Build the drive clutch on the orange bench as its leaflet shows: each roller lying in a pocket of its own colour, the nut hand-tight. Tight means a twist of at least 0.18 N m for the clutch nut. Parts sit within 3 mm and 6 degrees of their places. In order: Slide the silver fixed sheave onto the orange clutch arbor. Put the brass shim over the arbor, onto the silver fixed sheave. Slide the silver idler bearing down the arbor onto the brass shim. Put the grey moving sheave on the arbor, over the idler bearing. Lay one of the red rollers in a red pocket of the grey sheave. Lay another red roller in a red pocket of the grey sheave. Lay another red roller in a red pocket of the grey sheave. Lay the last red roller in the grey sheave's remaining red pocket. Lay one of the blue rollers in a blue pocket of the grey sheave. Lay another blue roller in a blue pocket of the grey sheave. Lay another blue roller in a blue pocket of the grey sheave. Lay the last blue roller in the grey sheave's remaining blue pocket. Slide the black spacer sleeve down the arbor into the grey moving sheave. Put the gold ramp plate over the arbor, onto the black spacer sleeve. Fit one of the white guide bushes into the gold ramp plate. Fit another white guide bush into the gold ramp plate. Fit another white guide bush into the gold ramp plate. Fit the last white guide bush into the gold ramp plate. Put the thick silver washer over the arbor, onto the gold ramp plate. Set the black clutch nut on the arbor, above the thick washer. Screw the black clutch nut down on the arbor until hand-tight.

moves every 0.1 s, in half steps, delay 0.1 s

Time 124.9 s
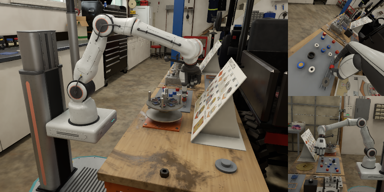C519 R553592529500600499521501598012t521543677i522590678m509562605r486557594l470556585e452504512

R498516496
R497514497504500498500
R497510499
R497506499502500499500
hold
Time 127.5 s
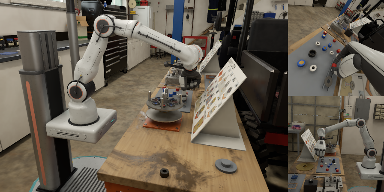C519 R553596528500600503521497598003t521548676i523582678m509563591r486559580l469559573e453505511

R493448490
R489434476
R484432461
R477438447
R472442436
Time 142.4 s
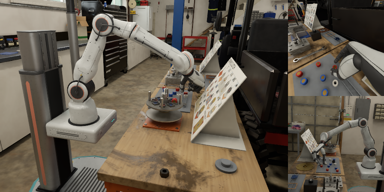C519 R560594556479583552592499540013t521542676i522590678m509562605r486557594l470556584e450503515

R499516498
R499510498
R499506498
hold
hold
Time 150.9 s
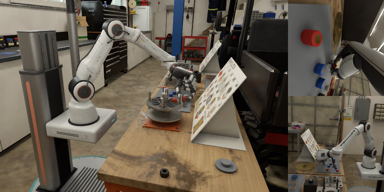C519 R554598533480556420597504478010t521544676i522587678m510564589r486561579l469559572e456510542

R497464499505492502500
R494472496512482508500i500502500m500501504r500499502l500499502
R493480494518474509500t500499500i499502500m500497509r500497509l501497507
R493488494520472510500i499502500m499499506r500498506l501498505
R493490494520472510500t500499501m499499509r500496506l501498508
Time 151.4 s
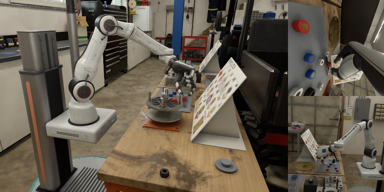C519 R554592532488562423599511493011t521544676i522589678m510562595r486559585l469557576e448504536

R493490494522470510500m499500507r500497505
R493490494522470510500m500500508l501499506
R492492493522472510500m500500503r500500503
R494492492522472510500m500500503r500501502
R494492492522470510500r500501502
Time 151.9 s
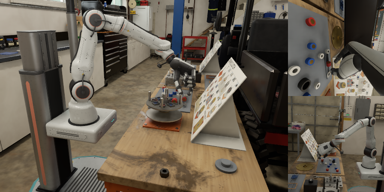C519 R553590531500575433595520522012t521543677i522590678m509562604r486556591l470555584e434498526

R494492492522470510500r500501502
R494492492522472510500
R496492491523472511500
R498494492523470511500
R498496492522472510500
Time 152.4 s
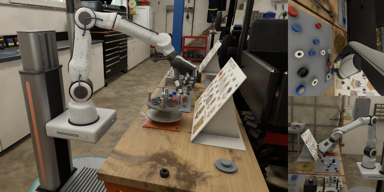C519 R553589530509586450583522552011t521543677i522590678m509561606r486557594l470555584e426496520

R498500492520472510500
R499502494521472512500
R499502494523472511500
R499502494523472511500
R499502494521470512500
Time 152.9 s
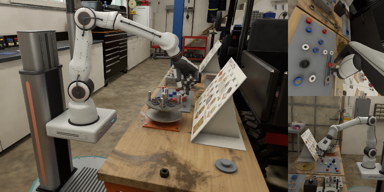C519 R553590529511594469563517576011t521543677i522590678m509561606r486557594l470555584e428497518

R499502494521470512500
R501502493521472512500
R502504495521472512500
R500504496521472512500
R500502496519474513500
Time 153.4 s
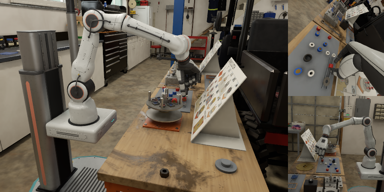C519 R553590529508599489538507592011t521543677i522590678m509561606r486557594l470555584e439499515

R500502496517476512500
R500504496513482509500
R498502496510488507500
R497500499
hold
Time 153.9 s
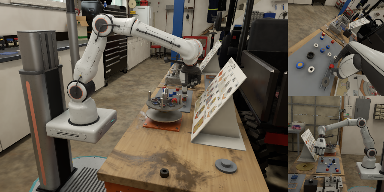C519 R553591528501600502521498598011t521543677i522590678m509561606r486557594l470555584e451504511

R496500502501500502500
hold
hold
R497500499
R497506499
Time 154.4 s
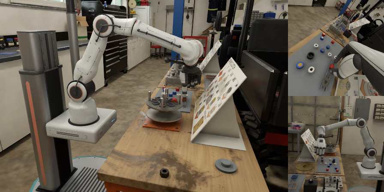C519 R553591529500600503521497598011t521543677i522590678m509561606r486557594l470555584e452504511

R498510501
R496512502500498500500
R496512502
R498512501
R498508501500500500500
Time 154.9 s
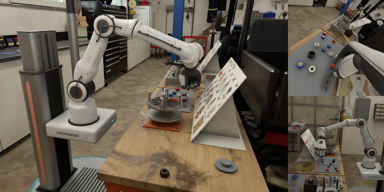C519 R553594529500600503520497598011t521543677i522590678m509561606r486557594l470555584e453505511

R497504499
hold
hold
R497498499
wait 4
R496498502
hold
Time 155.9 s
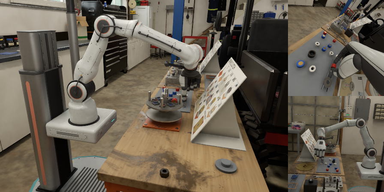C519 R553596529500600503520498598011t521543677i522590678m509561606r486557594l470555584e453505511

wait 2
Rt500506500i500497501
hold
Rt500506500i500495500
Rt500506500i501493500
Rt500505500i501493500
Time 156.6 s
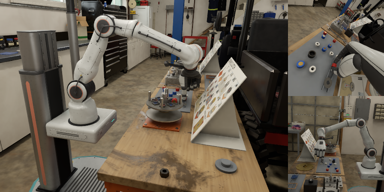C519 R553596529500600503520498598005t521548677i522588679m509561606r486557594l470555584e453505511

Rt500503499i500496499m500500499
Rt501508497i501492497m500500497r500501497l500501498
Rt501513495i502488495m500499495r500500496l501500496
Rm500500495r500500496l501501496
Rt501515496i502487496m500500495r500500496l501501496
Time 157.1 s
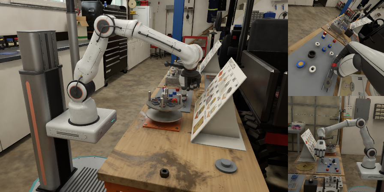C519 R553596529500600503520498598002t521550677i522584678m509562603r486557591l470556582e453505511

Rt501514496m500500495r500500496l501501496
Rm500500496r500501496
Rm500500496r500501496l500500497
Rm500500496r499501496l500500497
hold
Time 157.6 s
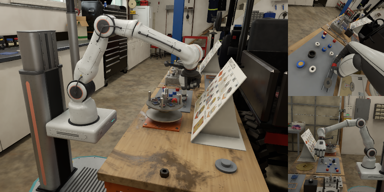C519 R553596529500600503520498598001t521551677i522584678m509562596r487558585l471557577e453505511

R497488499m500500496r499501497l500501497
R497470499
R492450493m500501497r500502498l500501498
R482438484
R469438470499502498500m500502498r500502499l500501499
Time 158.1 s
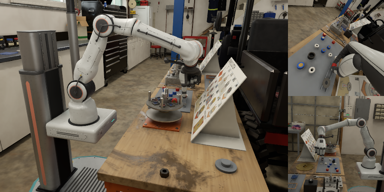C519 R552590529500600503520498598002t521551677i522584678m509562591r486559581l469558573e451504511

R455446455498502496500
R444454446497502497500
R441458444497502497500
R441456444497502497500
R441456444497502497500
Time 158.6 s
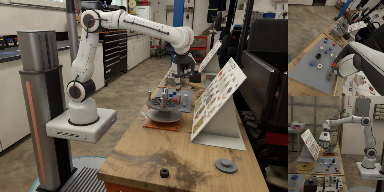C519 R541576517504600501522498598003t521551677i522584678m510564589r486560580l469559572e437499511

R444456446497500497500
R444456446496500500500
R444460442496502500500
R447468438497502499500
R451478432497502499500
